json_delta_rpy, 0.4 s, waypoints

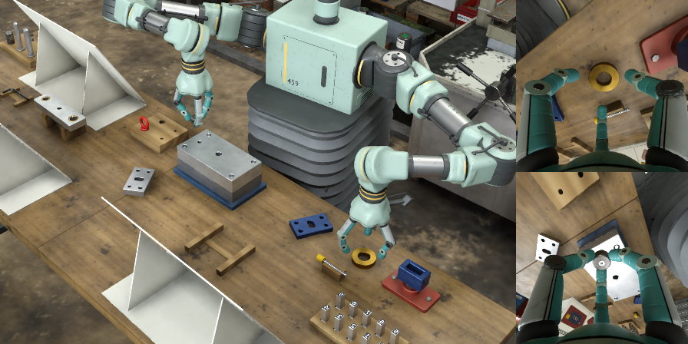R 326 -204 149, 0 0 -100, -35 94 0, 23, tips 0 -20 146, 18 9 145, -17 9 146. L 394 351 51, 0 0 -100, 15 99 0, 76, tips 0 46 146, 40 -23 147, -40 -23 147. Camera 1532 830 1243, -64 -44 -63, -57 82 1

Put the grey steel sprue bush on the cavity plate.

{"right": {"position": {"x": 17.1, "y": 53.9, "z": 0.8}, "rotation": {"roll": -0.3, "pitch": -0.3, "yaw": 2.4}, "grip": 0.06, "thumb": {"thumb_x": -1.0, "thumb_y": 8.0, "thumb_z": -4.0}, "index": {"index_x": -4.7, "index_y": -4.5, "index_z": -2.3}, "middle": {"middle_x": 6.0, "middle_y": -5.5, "middle_z": -3.0}}, "left": {"position": {"x": 0.0, "y": 0.1, "z": 0.0}, "thumb": {"thumb_x": 0.0, "thumb_y": 0.2, "thumb_z": 0.0}, "index": {"index_x": 0.3, "index_y": -0.3, "index_z": 0.0}, "middle": {"middle_x": -0.4, "middle_y": 0.2, "middle_z": 0.0}}}
